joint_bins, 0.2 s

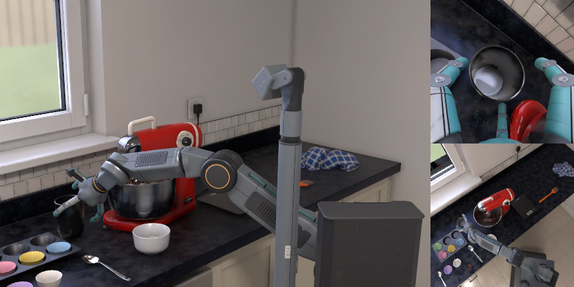R joints -70 49 52 -37 37 117, 394 752 97, 48 61 -63, 78 -62 0, 126, tips 0 -72 147, 61 35 147, -61 35 147. Torso joints 402. Camera -1340 380 773, 96 -3 -26, -3 -100 1

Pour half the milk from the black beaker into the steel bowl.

128 133 124 128 126 129 215 128 130 128 126 127 128 129 127 128 128
